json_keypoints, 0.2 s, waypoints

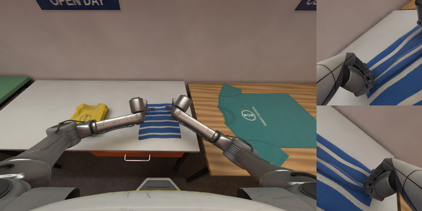R 634 -121 845, 0 0 -100, 100 0 0, 0, tips 18 48 133, 25 60 136, 6 59 135, -11 54 131. L 617 100 846, -1 0 -100, -100 -1 1, 0, tips 19 -50 131, 24 -63 136, 6 -59 133, -11 -57 132. Base. Head 0 50. Camera 133 0 1501, 64 0 -77, 0 -100 0
{"right": {"points": [633.9, -121.0, 964.9, 623.7, -121.0, 844.9, 643.7, -121.0, 844.9], "thumb": [18.3, 48.2, 132.6], "index": [24.6, 60.4, 136.1], "middle": [5.8, 59.2, 135.2], "ring": [-11.4, 54.2, 131.3]}, "left": {"points": [617.5, 100.3, 965.5, 606.8, 99.7, 845.6, 626.8, 99.8, 845.5], "thumb": [18.7, -49.9, 130.8], "index": [24.1, -63.5, 135.5], "middle": [5.8, -58.8, 133.2], "ring": [-11.0, -57.1, 131.6]}, "base": [0.0, 0.0, 0.000], "head": [0.001, 0.874]}

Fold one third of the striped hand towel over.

{"right": {"points": [631.1, -121.9, 965.9, 620.8, -121.9, 845.9, 640.8, -121.9, 845.8], "thumb": [18.3, 54.2, 130.6], "index": [23.6, 52.4, 133.1], "middle": [5.8, 56.2, 134.2], "ring": [-11.4, 57.2, 131.3]}, "left": {"points": [614.5, 100.3, 966.5, 603.8, 99.8, 846.6, 623.8, 99.9, 846.5], "thumb": [17.7, -50.9, 130.8], "index": [24.1, -55.5, 133.5], "middle": [5.8, -59.8, 134.2], "ring": [-11.0, -60.1, 131.7]}, "base": [0.0, -0.2, 0.000]}
